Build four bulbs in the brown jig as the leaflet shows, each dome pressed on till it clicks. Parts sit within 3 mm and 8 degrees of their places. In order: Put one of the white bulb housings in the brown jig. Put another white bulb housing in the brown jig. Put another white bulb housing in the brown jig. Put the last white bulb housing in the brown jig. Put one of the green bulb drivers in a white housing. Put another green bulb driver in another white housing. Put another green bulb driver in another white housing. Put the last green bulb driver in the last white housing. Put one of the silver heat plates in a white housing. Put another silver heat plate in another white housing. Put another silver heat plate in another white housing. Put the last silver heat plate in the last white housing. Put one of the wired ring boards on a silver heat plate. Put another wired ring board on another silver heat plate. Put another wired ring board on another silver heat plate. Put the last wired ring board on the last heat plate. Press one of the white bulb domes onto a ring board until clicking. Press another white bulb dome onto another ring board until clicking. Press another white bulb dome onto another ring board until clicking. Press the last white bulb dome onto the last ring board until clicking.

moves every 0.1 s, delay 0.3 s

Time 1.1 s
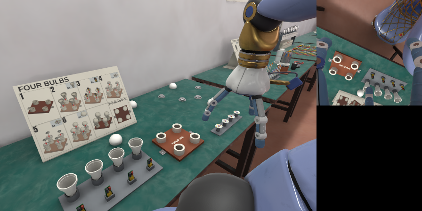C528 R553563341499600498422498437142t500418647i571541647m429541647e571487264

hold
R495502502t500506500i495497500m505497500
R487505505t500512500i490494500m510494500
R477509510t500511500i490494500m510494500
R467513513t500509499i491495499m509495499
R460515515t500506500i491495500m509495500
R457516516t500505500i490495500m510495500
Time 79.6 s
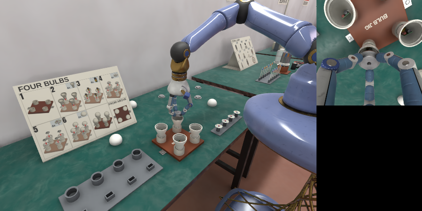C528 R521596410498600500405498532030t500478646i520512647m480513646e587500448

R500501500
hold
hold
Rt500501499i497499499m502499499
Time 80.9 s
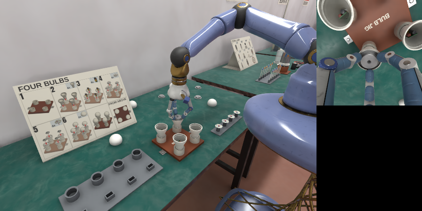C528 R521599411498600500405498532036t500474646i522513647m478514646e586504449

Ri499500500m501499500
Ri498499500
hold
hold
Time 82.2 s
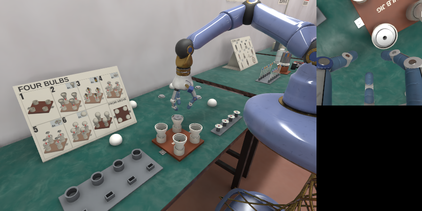C528 R528595428498600499405498532050t500467646i529517647m472516646e601501454

R522509547
R522509547
R522510547
R522510547
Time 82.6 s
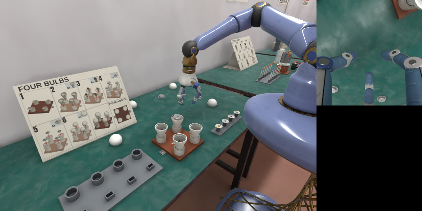C528 R538599449498600499405498532050t500467646i529517647m472516646e613504459

R521510546e514503502
R521510546e510502501
R521509547e511509503
R522509547e512514504
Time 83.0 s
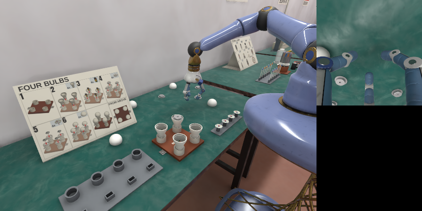C528 R548604470498600499405499532050t500467646i529517647m472516646e622507461

R522509546
R521510543e504511502
R519511540e497507501
R513511529e495509502
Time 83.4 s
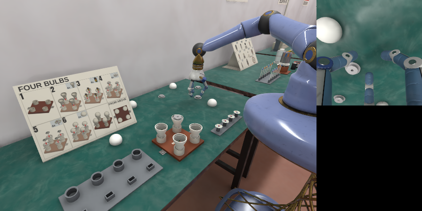C528 R557608491498600499405498532050t500467646i529517647m472516646e627513462

R506511517
R502508507
hold
hold
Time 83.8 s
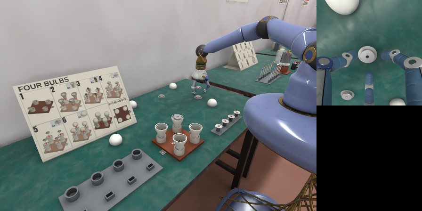C528 R563613504498600499405499532050t500467646i529517647m472516646e626517463

hold
hold
hold
R501504498
R501510497
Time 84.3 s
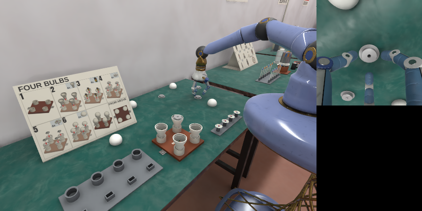C528 R563614505498600500405498532050t500467646i529517647m472516646e626518463

R500512497
R500511499
R500506500
R500502500
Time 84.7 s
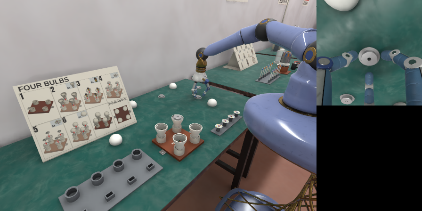C528 R564618504498600499405498532050t500467646i529517647m472516646e626519463

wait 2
Rt500502500i498499500m502499500
Rt500508500i493496500m507496500
Rt500512500i490494500m510494500
Rt500506500i495497500m505497500
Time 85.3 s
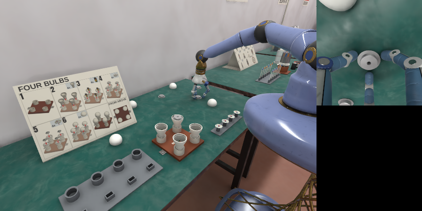C528 R564619504498600500405498532050t500467646i529517647m472516646e625520463

Rt500503499i495497498m505497498
Rt500502499i496497498m504498498
R500499498
R499494491m504498499
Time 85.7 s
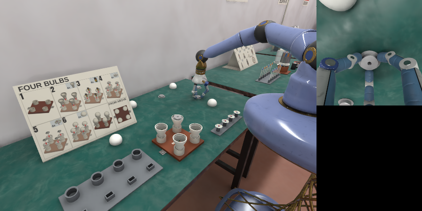C528 R564619504498600500405498532033t500476647i522513647m478512647e625520463

R496489482
R492487468
R488488456
R487488450
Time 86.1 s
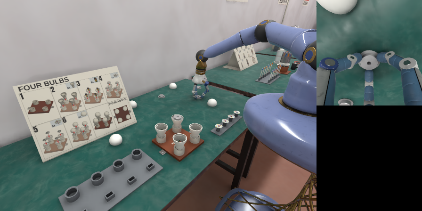C528 R563618501498600500405498532033t500476646i521512646m479512646e626517463

R488487448
R488487447
R488488447
R488488447
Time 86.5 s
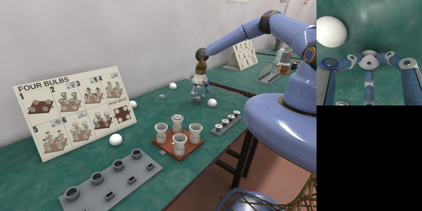C528 R558612481498600500405498532033t500476646i521512646m479512646e626506461

R488487447
R487487447
R487488448
R487488448
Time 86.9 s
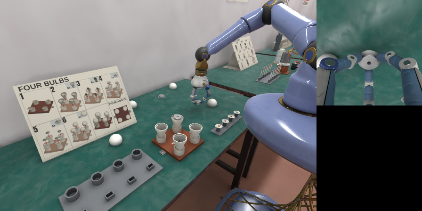C528 R553607458498600500405498532033t500476646i521512646m479511646e621497457

R487488448
R487488448
R487487448
R487487447
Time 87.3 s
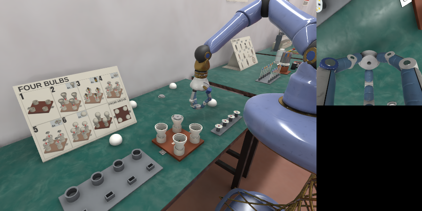C528 R547601435498600500405498532033t500476646i521512646m479511646e612491453

R488488448
R488489450
R489491454
R492498466e478506492
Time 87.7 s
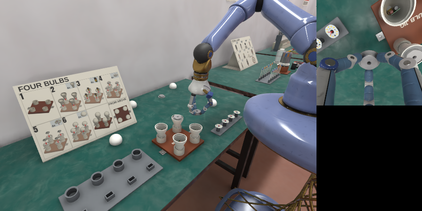C528 R542596411498600500405498532033t500476646i521512646m479511646e599487446

R495504480e486522506
R497503491e494521509
hold
hold
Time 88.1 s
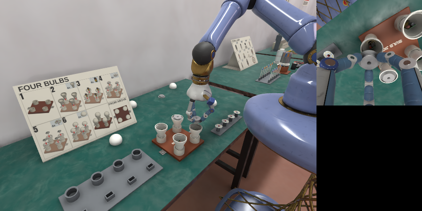C528 R538594394498600500405498532032t500476646i521512646m479511646e589490443

hold
R501505500e499507503
R501510500e497514506
R500511500e497515506
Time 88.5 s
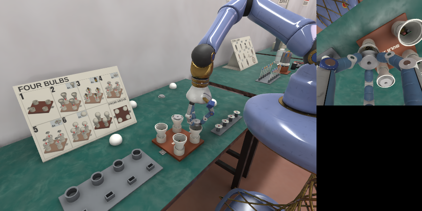C528 R537594392498600500405498532032t500476646i521512646m479511646e588492444

R500509500e497514505
R501505500e499509503
hold
hold
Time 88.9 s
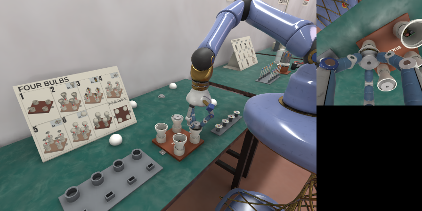C528 R537598392498600499405499532032t500476646i521512646m479511646e587498447

hold
Ri496498499
Rt500500499i499500499m501500499
Rt500495500i503502500m496503500
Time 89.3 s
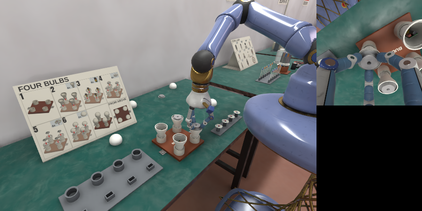C528 R538599392498600500405498532032t500476646i521512646m479511646e587499447

R500500500t500491500i507504500m493505500
Rt500492501
hold
hold
Ri501501500
